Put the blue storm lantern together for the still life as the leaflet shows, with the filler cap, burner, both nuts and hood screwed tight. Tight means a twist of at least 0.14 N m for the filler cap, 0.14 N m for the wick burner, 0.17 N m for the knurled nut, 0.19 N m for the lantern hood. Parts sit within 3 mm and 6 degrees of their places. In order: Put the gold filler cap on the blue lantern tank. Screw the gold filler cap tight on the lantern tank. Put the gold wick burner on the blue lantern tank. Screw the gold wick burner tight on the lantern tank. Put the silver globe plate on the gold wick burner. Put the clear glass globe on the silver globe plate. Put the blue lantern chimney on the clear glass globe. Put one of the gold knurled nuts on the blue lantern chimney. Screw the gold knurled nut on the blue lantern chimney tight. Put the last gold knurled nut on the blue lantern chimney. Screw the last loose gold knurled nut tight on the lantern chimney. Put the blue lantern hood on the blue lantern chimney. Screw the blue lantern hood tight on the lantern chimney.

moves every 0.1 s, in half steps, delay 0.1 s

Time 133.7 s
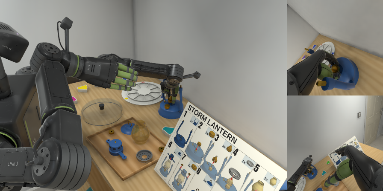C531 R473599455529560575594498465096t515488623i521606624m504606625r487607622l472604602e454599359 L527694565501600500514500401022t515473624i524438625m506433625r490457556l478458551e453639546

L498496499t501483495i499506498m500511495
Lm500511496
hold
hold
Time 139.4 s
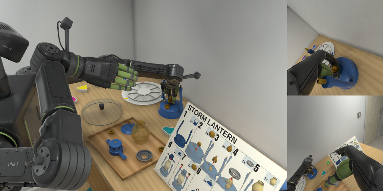C531 R473599455529560575594498465096t515488623i521606624m504606625r487607622l472604602e454599359 L527694565500600500514500401022t515473624i523438625m506433625r490457556l478458551e453640546

hold
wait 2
L497498500
L496500502
L496502502
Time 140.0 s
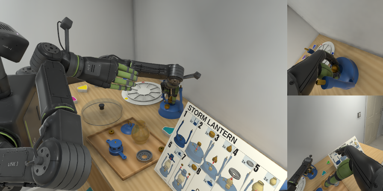C531 R473599455529560575594498465096t515488623i521606624m504606625r487607622l472604602e454599359 L527695565500600500514500401022t515473624i523438625m506433625r490457556l478458551e453640546

hold
Lt500484495i499505498
L498500499500502500500t500481494i499506498m500511496
L498500499500504500500t501479494i499507498m500512496
L500500500500506500500
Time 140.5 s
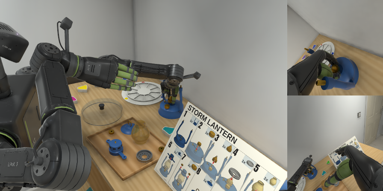C531 R473599455529560575594498465096t515488623i521606624m504606625r487607622l472604602e454599359 L527695565500600500514500401022t515473624i523438625m506433625r490457556l478458551e453640546

L499500502500508500500t501480494
L497500500500508500500m499512495
L497500500500508500500
L497500500500508500500
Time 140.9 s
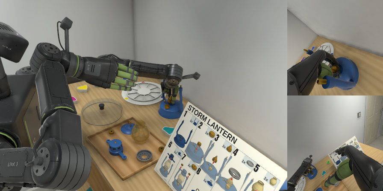C531 R473599455529560575594498465096t515488623i521606624m504606625r487607622l472604602e454599359 L527695565500600500509500400022t515472624i523438625m506433625r490457556l478458551e452640548

L496500499500508500500
L494500498500508500500
L495500496500510500500
L497500498500510500500
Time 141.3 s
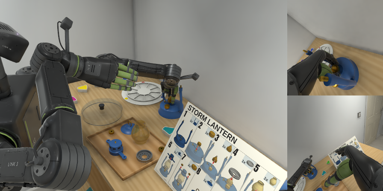C531 R473599455529560575594498465096t515488623i521606624m504606625r487607622l472604602e454599359 L526695565500600500502500400022t515472624i523438625m505434624r490457556l478458551e450640551

L500500497500508500500
L500500497500508500500
L500500497500508500500
L501500498500508500500
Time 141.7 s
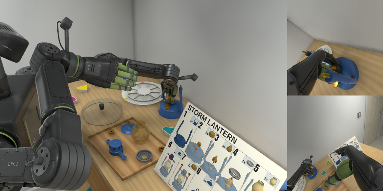C531 R473599455529560575594498465096t515488623i521606624m504606625r487607622l472604602e454599359 L526695565500600500496500400022t515472624i523438625m505433624r490457556l478458551e449640552

L501500498500508500500
L500500500500508500500
L497500500500510500500
L496500502500510500500
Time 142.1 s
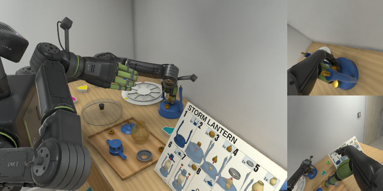C531 R473599455529560575594498465096t515488623i521606624m504606625r487607622l472604602e454599359 L527695565500600500491500400022t515472624i523438625m505434624r490457556l478458551e449640553

L494500501500508500500
L494500498500508500500
L495500496500508500500
L495500496500508500500
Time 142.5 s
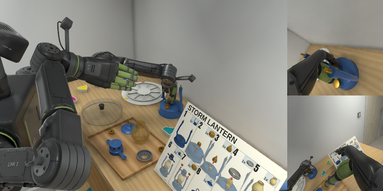C531 R473599455529560575594498465096t515488623i521606624m504606625r487607622l472604602e454599359 L526695565500600500484500401022t515472624i523438625m505433624r490457556l478458551e447640555

L496500495500508500500
L499500494500508500500
L501500496500508500500
L502500497500510500500
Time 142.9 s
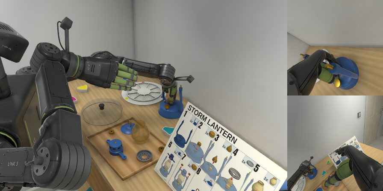C531 R473599455529560575594498465096t515488623i521606624m504606625r487607622l472604602e454599359 L526695565500600500478500402022t515472624i523438625m505433624r490457556l478458551e445640557

L501500498500510500500
L502500501500508500500
L499500502500508500500
L496500499500508500500
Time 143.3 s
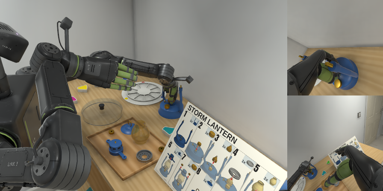C531 R473599455529560575594498465096t515488623i521606624m504606625r487607622l472604602e454599359 L527695565500600500472500404022t515472624i523439625m505434624r490457556l478458551e445640558

L496500499500506500500
L496500499500504500500
hold
hold
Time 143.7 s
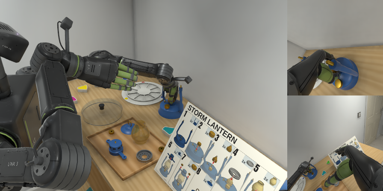C531 R473599455529560575594498465096t515488623i521606624m504606625r487607622l472604602e454599359 L527695565500600500468500405022t515472624i523438625m505434624r490457556l478458551e443640559

L497498498
L497496498
L497492498
Lt499487496i499504498m501508497
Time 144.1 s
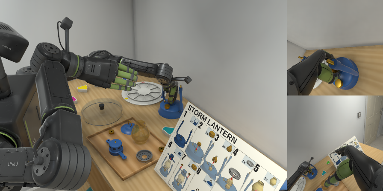C531 R473599455529560575594498465096t515488623i521606624m504606625r487607622l472604602e454599359 L526695564500600500468500405022t515472624i523438625m505434624r490457556l478458551e443640559

L498492499
hold
Lt501486496i500504499
hold
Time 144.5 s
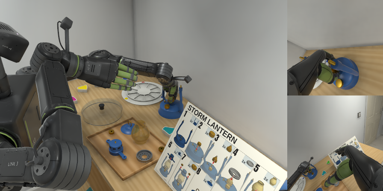C531 R473599455529560575594498465096t515488623i521606624m504606625r487607622l472604602e454599359 L526694565500600500468500405022t513473624i523438624m507433625r490457556l478458551e443640560

hold
L498496499500486500500
L497496498500472500500
L498498499500464500500
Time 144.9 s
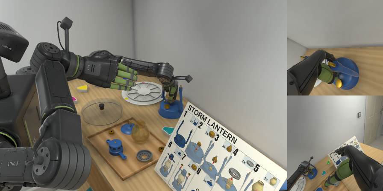C531 R473599455529560575594498465096t515488623i521606624m504606625r487607622l472604602e454599359 L526694565500600500474500403022t514473624i524438625m507433625r490457556l478458551e444640559

L500498500500462500500
L498498499500464500500
L497498500500466500500t502486497m499509497
L497500500500466500500
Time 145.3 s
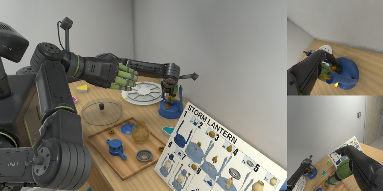C531 R473599455529560575594498465096t515488623i521606624m504606625r487607622l472604602e454599359 L526694565500600500502500400022t514473624i524438625m507433625r490457556l478458551e450641551

L497498498502468501500
L497498498503474500500
L498496499501480498500
L498496499500488500500
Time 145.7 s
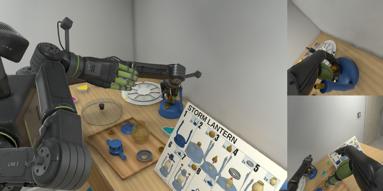C531 R473599455529560575594498465096t515488623i521606624m504606625r487607622l472604602e454599359 L526694565500600500524500403022t515473624i524438625m506433625r490457556l478458551e455641543

hold
hold
hold
L497498500
L496500499
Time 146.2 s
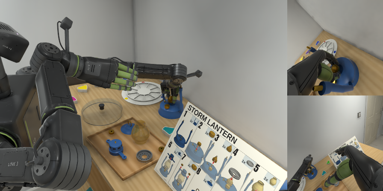C531 R473599455529560575594498465096t515488623i521606624m504606625r487607622l472604602e454599359 L526694565500600500527500404022t515473624i524438625m506433625r490457556l478458551e456641540

L497502498
L498502499
L498502499
Lt502485496m500510497
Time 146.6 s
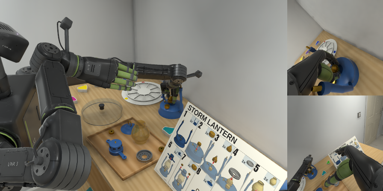C531 R473599455529560575594498465096t515488623i521606624m504606625r487607622l472604602e454599359 L526695565500600500527500404022t515473624i524438625m506433625r490457556l478458551e456641540

L498504499t502483495i498506498m500511496
Lt503481494i498507498m500512496
L498502499t503479494
L497502500
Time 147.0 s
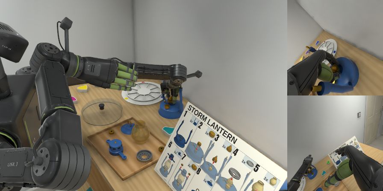C531 R473599455529560575594498465096t515488623i521606624m504606625r487607622l472604602e454599359 L526695565500600500527500404022t515472624i523438625m506433624r490457556l478458551e456641540

hold
L496502499
hold
L495502496t501480494
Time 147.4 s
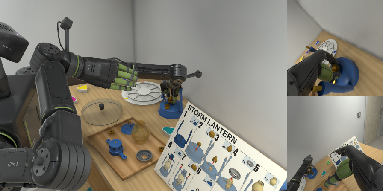C531 R473599455529560575594498465096t515488623i521606624m504606625r487607622l472604602e454599359 L526695565500600500527500404022t516472624i523438625m506433625r490457556l478458551e456641540

L498502496
hold
L498502499500504500500
L498502499500512500500
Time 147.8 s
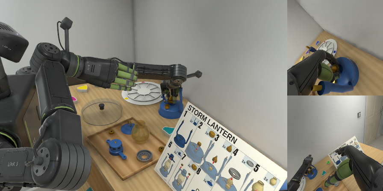C531 R473599455529560575594498465096t515488623i521606624m504606625r487607622l472604602e454599359 L526695565500600500527500404022t516472624i523438625m506433625r490457556l478458551e456641540

L498502499500518500500
L498502499500524500500
L497502498498526499500
L497502498498526499500
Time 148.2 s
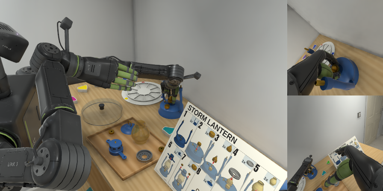C531 R473599455529560575594498465096t515488623i521606624m504606625r487607622l472604602e454599359 L527695565500600501512501401022t516472624i523438625m506433625r490457556l478458551e454642545

L497502498500526500500
L498502499500526500500
L498502499499526502500t500480494
L498502499499526502500
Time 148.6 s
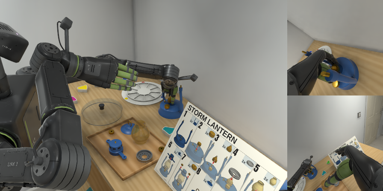C531 R473599455529560575594498465096t515488623i521606624m504606625r487607622l472604602e454599359 L526695565500600500493500400022t516472624i523438625m506433625r490457556l478458551e449642552

L497502498500526500500
L497502498500526500500
L497502498498526499500
L497502498498524499500
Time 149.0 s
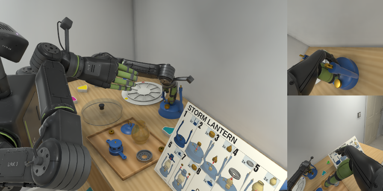C531 R473599455529560575594498465096t515488623i521606624m504606625r487607622l472604602e454599359 L526695565500600500472500404022t515472624i523438625m506433625r490457556l478458551e444642558

L498502499500516500500
hold
hold
Lt500485495i499506498m500509497
L497500498t500495499i500502500m500503499
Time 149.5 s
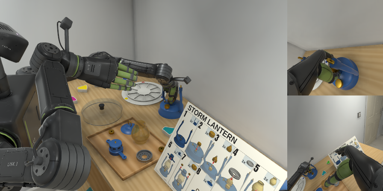C531 R473599455529560575594498465096t515488623i521606624m504606625r487607622l472604602e454599359 L526695565500600501465501406022t515472624i523438625m506433625r490457556l478458551e443642560

L497498498t500501500i500499500m500499500
Lt500503500i500497500m500497500
L497498498t500505500i500495500m500495500
L495494496t500505500i500491500m500494500r500502504l501501504
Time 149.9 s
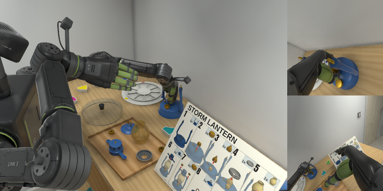C531 R473599455529560575594498465096t515488623i521606624m504606625r487607622l472604602e454599359 L526695565500600500465500406026t515474624i523436625m506431625r490457556l478458551e443642560

L495484496m500497500r500501503l500501503
L497478498i500496500m500500501r500502507l501502505
L498484499r500501504l500501503
Lm500501500r500500504l500500503
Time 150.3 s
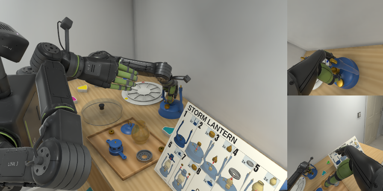C531 R473599455529560575594498465096t515488623i521606624m504606625r487607622l472604602e454599359 L526693564500600500465500406037t515479624i523428625m506426625r490458560l478460554e442641560

Lr500500502l500500503
Lr500500502l501500502
Lt500503500i500497500m500497500r500500502
Lr500500502l501500501
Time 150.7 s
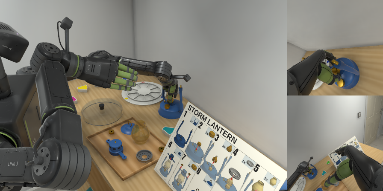C531 R473599455529560575594498465096t515488623i521606624m504606625r487607622l472604602e454599359 L526692564500600500465500406037t515479624i523428625m506427625r490459564l478460558e442641560

Lt500502500r500501501
Lr500501501
L500496497
L498484496500492500500
L497472498500484500500
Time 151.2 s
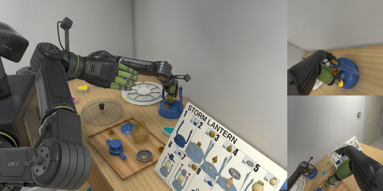C531 R473599455529560575594498465096t515488623i521606624m504606625r487607622l472604602e454599359 L526692564500600500466500406042t515482624i523425625m506425625r490460566l479460559e442641560

L496470499500478500500
L497474500500472500500
L497478500500470500500
L497480500500472500500
